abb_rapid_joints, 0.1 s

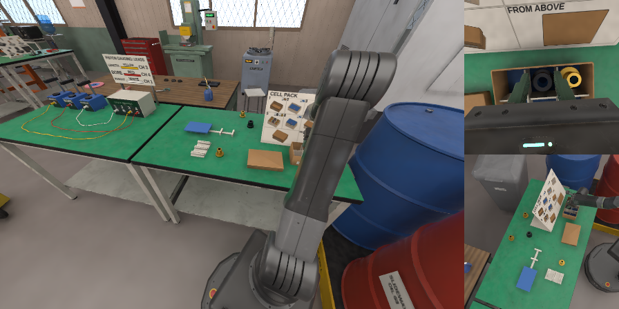R joints -15 39 79 6 41 -16, 658 106 75, 33 16 -93, 44 -90 0, 42. Torso joints 405. Base. Camera -102 50 602, 58 44 -68, 60 -80 0
MoveAbsJ [-14.5,38.9,78.7,6.5,41.4,-15.6], vmax, fine, tool0;
g_MoveTo 41.5;
Set_torso [405.1];
Set_base [0.0,0.0,0.0];

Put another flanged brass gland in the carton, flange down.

MoveAbsJ [-14.5,38.1,78.1,6.3,42.7,-15.4], vmax, fine, tool0;
